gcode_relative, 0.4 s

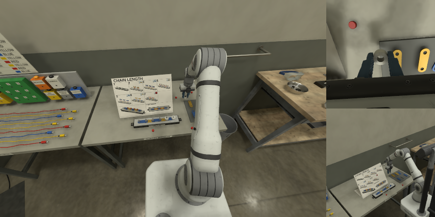R 662 -98 932, 1 0 -100, 4 -100 0, 27. Base. Camera 1 143 1580, 64 -5 -77, -8 -100 0

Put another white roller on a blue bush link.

G91 G1 X-83.2 Y56.6 Z2.3 A0.0 B0.0 C0.0 S19.2
